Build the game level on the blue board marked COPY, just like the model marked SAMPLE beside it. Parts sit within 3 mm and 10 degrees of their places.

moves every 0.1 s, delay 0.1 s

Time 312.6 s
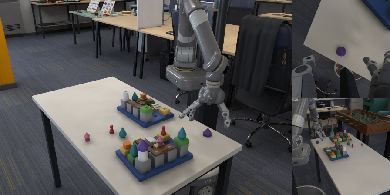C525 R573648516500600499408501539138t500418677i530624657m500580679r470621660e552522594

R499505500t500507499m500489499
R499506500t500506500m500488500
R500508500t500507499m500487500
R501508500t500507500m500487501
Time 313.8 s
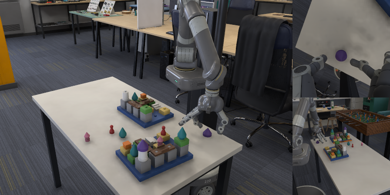C525 R573658516500600500408500539067t500445676i530624657m500535663r470621660e552526589

R500502500t500512487
Rt500512484
Rt500507495i500499501m500497499r500503497
Rt500502504i500495504m500493498r500501499
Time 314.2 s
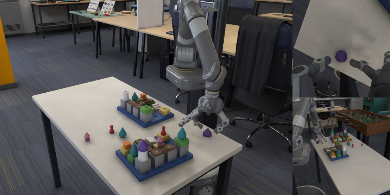C525 R573659516500600500408501539050t500461664i530624657m500534660r470621660e552526588

Rt500498503i500501500m500501500r500504496
Rt500501494m500503501
Rr500503497
Rr500503497
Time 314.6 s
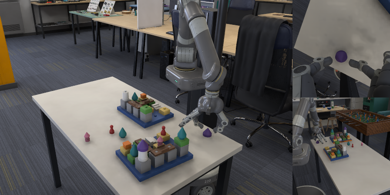C525 R573659516500600500408501539046t500463663i530623658m500533660r470620661e552526589

Rr500503497
Rr500506494
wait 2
R500502500501500502500
R500504500501500504500
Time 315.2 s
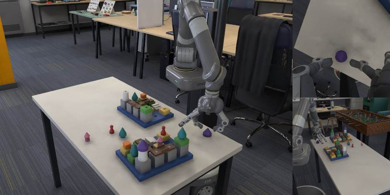C525 R573659516500600500408500539046t500464658i530624657m500534660r470619662e552526589

R500505501501499503500
R499505501
R499506501
R501506500
